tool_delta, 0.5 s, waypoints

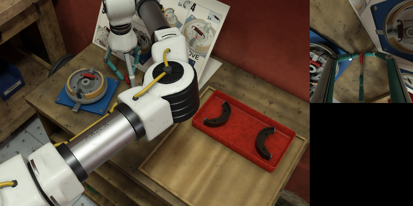R -90 846 723, 1 100 -3, 98 -2 -19, 65, tips 0 -15 200, 17 9 199, -71 41 200. Base. Camera 858, 0 81 59, 100 0 0

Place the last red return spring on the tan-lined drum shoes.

R500500497500500500498t500500500i497499501m500500500 B500500500
